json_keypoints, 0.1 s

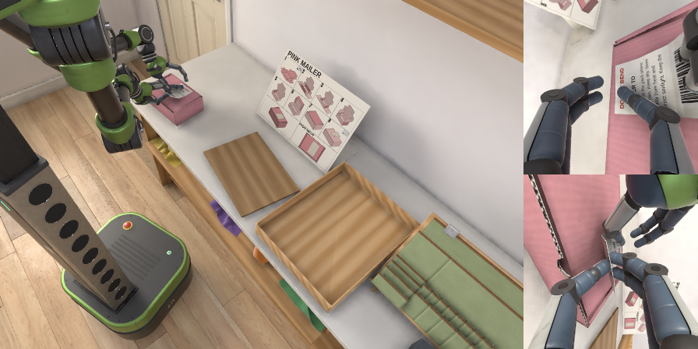R 521 61 99, 86 -19 -47, 46 -11 88, 0, tips 0 -8 145, 12 5 146, -12 6 146. L 611 54 95, 32 -77 -55, -73 17 -67, 18, tips 0 17 145, 12 -18 147, -12 -18 147. Base. Camera -268 -845 1089, 52 29 -80, 53 -85 4
{"right": {"points": [417.7, 84.1, 156.1, 516.4, 62.1, 90.7, 525.6, 60.0, 108.3], "thumb": [0.0, -8.0, 145.2], "index": [11.5, 4.9, 145.6], "middle": [-11.5, 6.3, 145.6]}, "left": {"points": [572.5, 147.3, 160.5, 597.3, 57.7, 82.3, 624.9, 51.3, 107.5], "thumb": [0.0, 17.3, 144.8], "index": [11.5, -17.8, 146.7], "middle": [-11.5, -17.7, 146.5]}, "base": [0.0, 0.0, 0.000]}

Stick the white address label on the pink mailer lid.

{"right": {"points": [409.3, 86.3, 159.8, 508.2, 63.9, 94.7, 517.5, 61.9, 112.9], "thumb": [0.0, -9.2, 145.0], "index": [11.5, 7.9, 145.6], "middle": [-11.5, 9.3, 145.6]}, "left": {"points": [570.9, 147.3, 156.1, 592.9, 58.3, 75.3, 626.8, 50.5, 106.6], "thumb": [0.0, 25.6, 146.7], "index": [11.5, -17.4, 146.4], "middle": [-11.5, -17.1, 146.5]}, "base": [0.0, -0.3, 0.000]}
